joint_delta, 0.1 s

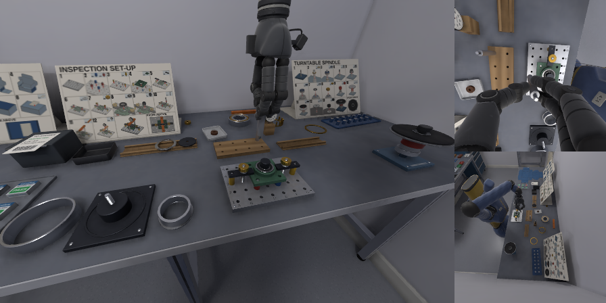R joints 158 30 -117 119 -75 57 -18, 519 -119 186, -4 -1 -100, -99 -16 4, 1, tips 0 -12 176, 15 9 177, -15 13 178. Torso joints 282. Base. Head -3 34. Camera 141 -8 317, 83 -4 -56, -5 -100 0

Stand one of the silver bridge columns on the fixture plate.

R512518523535500516529499t500507497i500497499m500492497 B500500500
